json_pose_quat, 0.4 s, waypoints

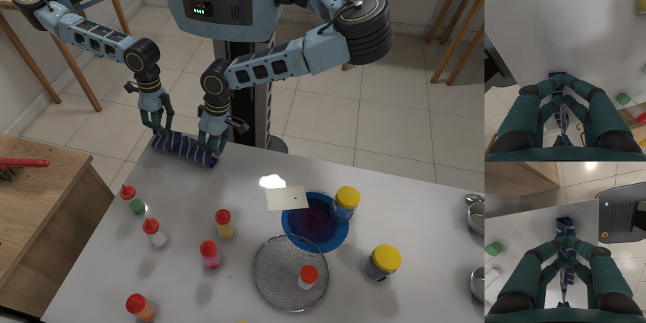R 357 -120 83, 15 2 -99, -98 15 -15, 0, tips 19 -3 132, 19 8 133, -19 9 133, -19 -6 133. L 394 59 85, 17 -13 -98, 96 -18 19, 0, tips 19 3 132, 19 -8 133, -19 -10 133, -19 4 133. Base. Camera 867 312 735, -56 -20 -80, -29 96 -4
{"right": {"position": [0.357, -0.120, 0.083], "rotation": [0.064, -0.650, 0.756, -0.045], "gripper": 0.000, "thumb": [0.019, -0.003, 0.132], "index": [0.019, 0.008, 0.133], "middle": [-0.019, 0.009, 0.133], "ring": [-0.019, -0.006, 0.133]}, "left": {"position": [0.394, 0.059, 0.085], "rotation": [0.103, 0.769, 0.631, 0.025], "gripper": 0.000, "thumb": [0.019, 0.003, 0.132], "index": [0.019, -0.008, 0.133], "middle": [-0.019, -0.010, 0.133], "ring": [-0.019, 0.004, 0.133]}, "base": [0.000, 0.000, 0.000]}

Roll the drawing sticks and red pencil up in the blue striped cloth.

{"right": {"position": [0.354, -0.120, 0.082], "rotation": [0.070, -0.649, 0.756, -0.056], "thumb": [0.019, 0.008, 0.127], "index": [0.019, -0.010, 0.124], "middle": [-0.019, -0.008, 0.125], "ring": [-0.019, 0.012, 0.124]}, "left": {"position": [0.392, 0.059, 0.085], "rotation": [0.106, 0.769, 0.629, 0.031], "thumb": [0.019, -0.008, 0.127], "index": [0.019, 0.009, 0.125], "middle": [-0.019, 0.008, 0.125], "ring": [-0.019, -0.012, 0.124]}}
